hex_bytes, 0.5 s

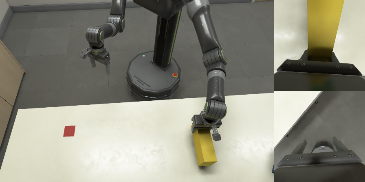R -192 795 657, 0 99 -14, -83 7 55, 92. L 298 855 334, 0 100 0, -100 0 -2, 54. Camera 1666, 0 84 54, 100 0 0

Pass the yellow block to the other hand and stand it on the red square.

80080180080080080029E7FB7FB524800800800999
